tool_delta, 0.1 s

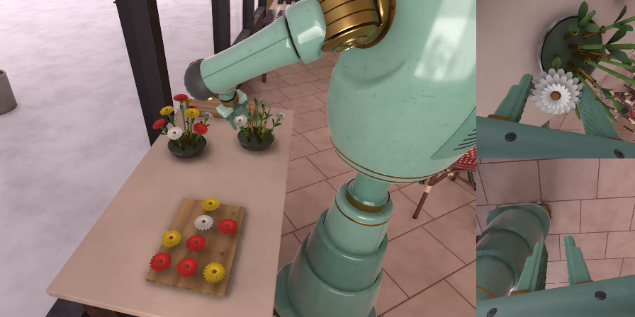R 552 547 1006, 0 100 0, 83 0 56, 22. L 8 592 952, 29 90 32, 74 -42 53, 56. Base. Camera 1551, 0 63 77, 100 0 0

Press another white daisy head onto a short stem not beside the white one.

R500500500 L501501504500501500490 B500500500
